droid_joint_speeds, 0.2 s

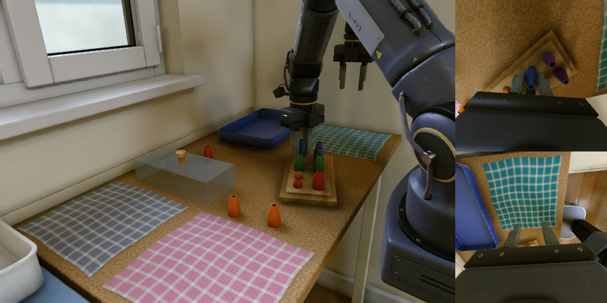R joints -23 22 -43 97 -5 61 68, 442 -330 191, 0 0 -100, -99 -14 0, 45. L joints -33 55 1 90 -23 50 33, 446 -52 63, 0 0 -100, -29 -96 0, 27. Torso joints 504. Base. Camera 24 669 397, 64 -67 -37, -73 -68 -4

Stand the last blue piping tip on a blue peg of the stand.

[0.00, 0.00, 0.00, 0.00, 0.00, 0.00, 0.00, 0.59, 0.00, 0.02, 0.00, -0.02, 0.00, 0.00, 0.00, 0.78, 0.000, 0.000, 0.000, 0.00]
